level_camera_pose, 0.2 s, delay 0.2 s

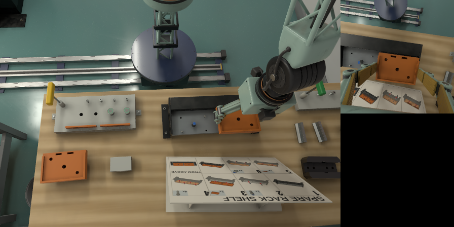R 292 758 247, 0 100 1, 100 0 7, 145. Base. Camera 871, 6 94 32, 100 -6 0
R573690312500600501600500507145 B500500500

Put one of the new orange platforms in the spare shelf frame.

R573690311500600501600500507130
